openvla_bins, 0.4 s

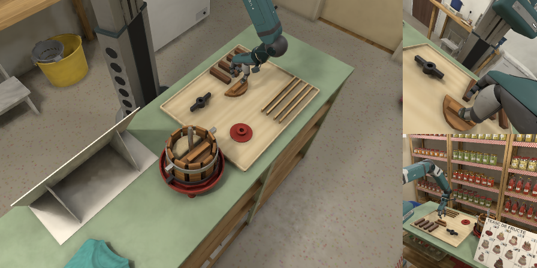R 146 -226 1243, -7 62 78, -72 -57 39, 17, tips 15 24 125, 15 69 125, 7 44 74. Base. Camera 992, 0 -56 -83

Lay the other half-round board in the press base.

128 135 137 128 128 128 46 128 128 128 128 128 128 128 128 128 128 128 128
